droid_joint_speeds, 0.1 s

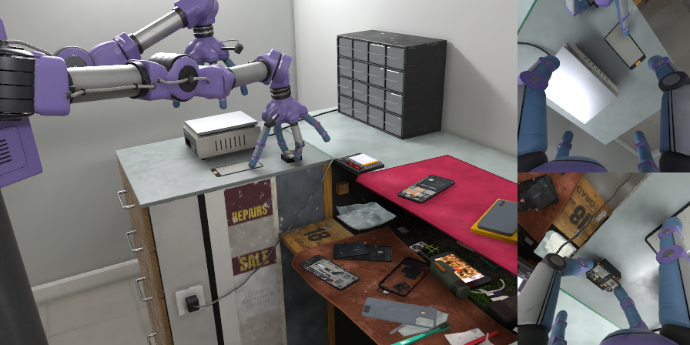R joints 74 -2 12 26 -97 -30, 830 -248 225, 10 -5 -99, 47 88 0, 62, tips 0 -40 179, 130 0 170, 0 42 178, -127 0 171. L joints 74 -23 36 51 -145 140, 737 -24 401, 0 0 -100, -46 -89 0, 195, tips 0 110 179, 110 0 179, 0 -110 179, -110 0 179. Camera -312 -1101 763, 70 60 -39, 63 -77 -8

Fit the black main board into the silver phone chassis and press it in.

[-0.37, 0.00, 0.80, 0.24, -0.58, 0.22, 0.76, 0.000, 0.000, 0.000, 0.000, 0.000, 0.000, 0.000, 0.000, 0.000, 0.000, 0.000, 0.000, 0.00, 0.00, -0.01, 0.00, 0.01, -0.01, 0.00, 0.000, 0.000, 0.000, 0.000, 0.000, 0.000, 0.000, 0.000, 0.000, 0.000, 0.000, 0.000]
